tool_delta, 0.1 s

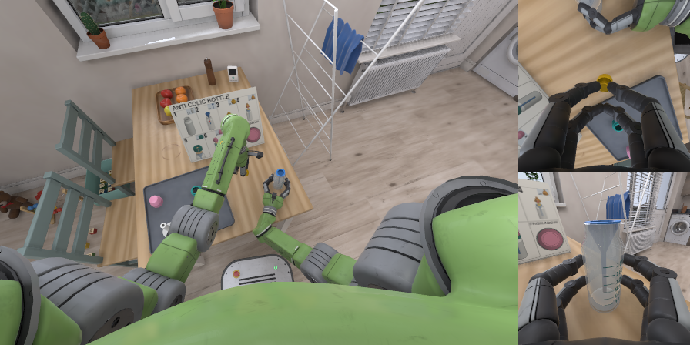R 96 802 408, 30 6 95, 95 0 -30, 50, tips 18 -33 146, 18 32 146, -18 32 146, -18 -33 146. L -74 692 404, -1 100 0, -16 0 -99, 8, tips 18 12 146, 18 -12 147, -18 -6 145, -18 5 145. Base. Camera 1615, 0 87 49, 100 0 0

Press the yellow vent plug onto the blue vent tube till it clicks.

R500500500500500500486t500510498i500485497m500485497r500515497 L554487492500501500492t500487494i500521490m500517491r500483491 B500500500
